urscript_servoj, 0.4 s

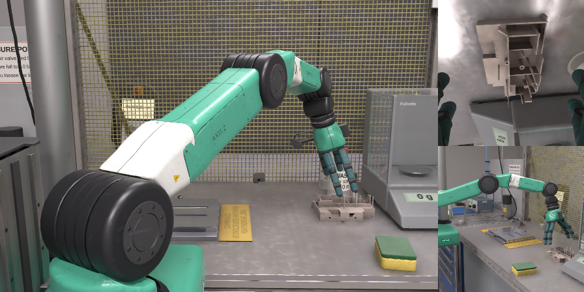R joints -59 63 40 -15 66 -26, 477 589 101, 31 7 -95, 0 100 8, 126, tips 18 -74 147, 18 74 147, -18 74 147, -18 -74 147. Torso joints 830. Camera 207 -488 415, -3 98 -21, 100 3 -1
servoj([-1.0336, 1.0909, 0.6899, -0.2533, 1.1437, -0.4471])
rq_move(0)
set_thumb([0.018, -0.074, 0.147])
set_index([0.018, 0.074, 0.147])
set_middle([-0.018, 0.074, 0.147])
set_ring([-0.018, -0.074, 0.147])
set_torso([0.830])

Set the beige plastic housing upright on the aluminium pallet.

servoj([-1.0176, 1.2136, 0.6066, -0.2727, 1.0979, -0.4417])
